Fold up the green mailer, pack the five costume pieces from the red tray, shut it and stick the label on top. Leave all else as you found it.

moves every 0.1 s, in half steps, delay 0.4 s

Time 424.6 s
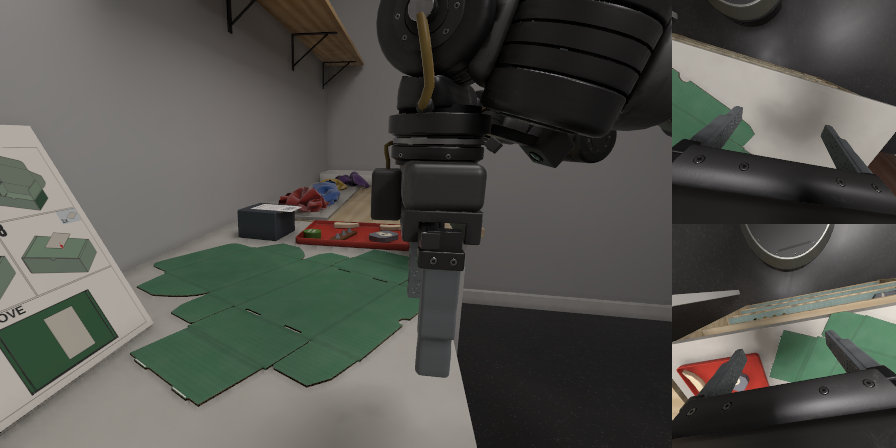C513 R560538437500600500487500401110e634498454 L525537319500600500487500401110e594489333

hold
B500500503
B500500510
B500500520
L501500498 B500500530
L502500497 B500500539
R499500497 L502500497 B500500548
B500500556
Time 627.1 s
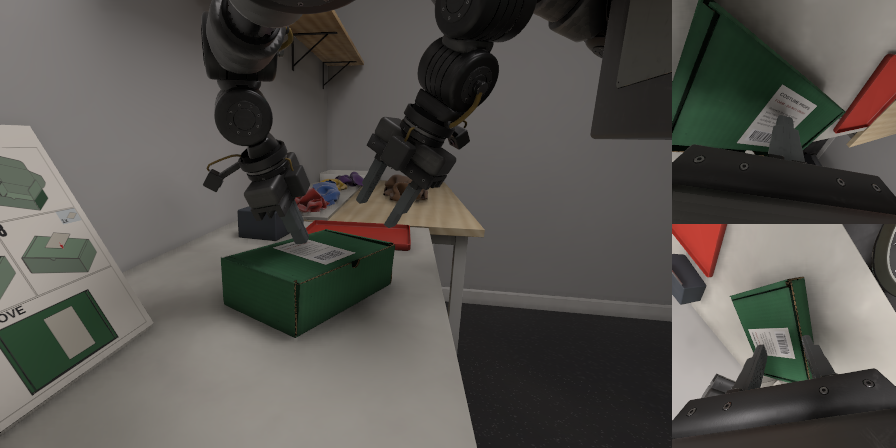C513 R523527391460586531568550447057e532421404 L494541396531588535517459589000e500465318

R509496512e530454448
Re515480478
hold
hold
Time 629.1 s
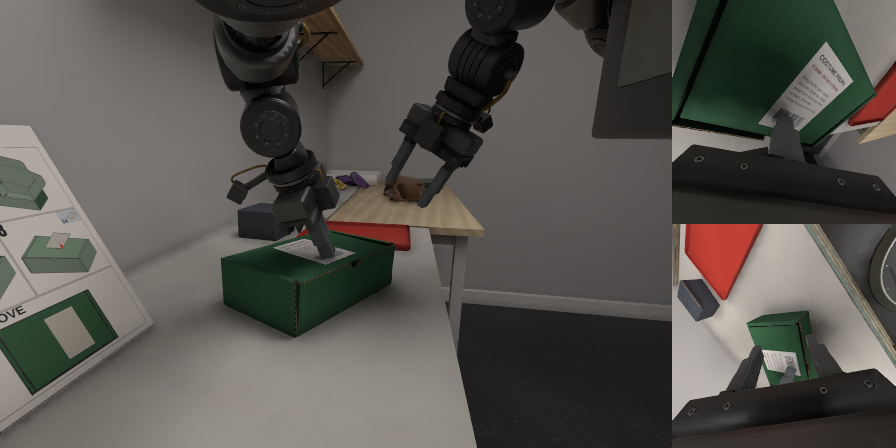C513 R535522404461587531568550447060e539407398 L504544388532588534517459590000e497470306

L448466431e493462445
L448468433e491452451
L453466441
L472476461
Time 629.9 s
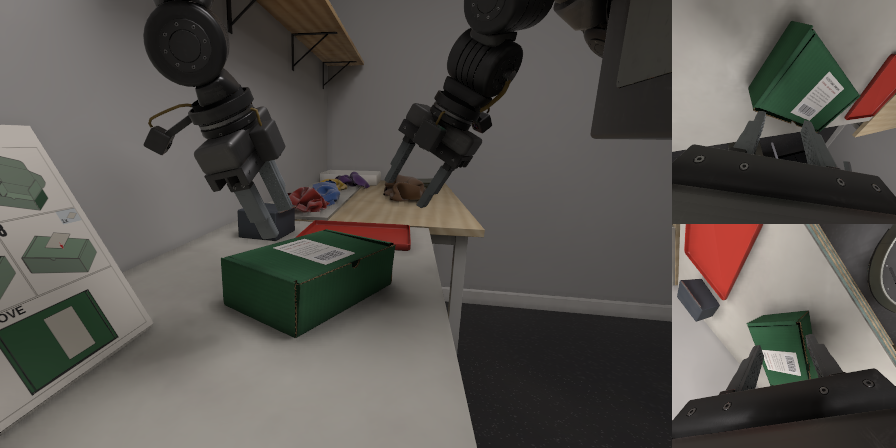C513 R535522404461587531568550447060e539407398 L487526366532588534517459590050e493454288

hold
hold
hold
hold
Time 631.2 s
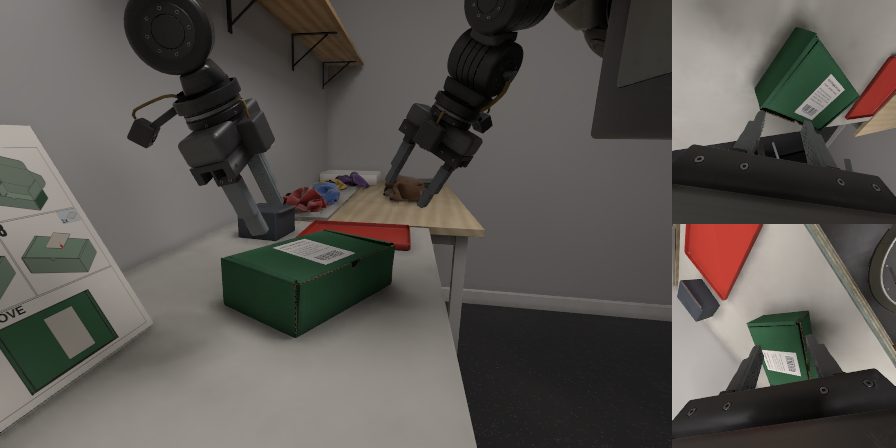C513 R535522404461587531568550447060e539407398 L485525364532588534517459590050e493453287

done
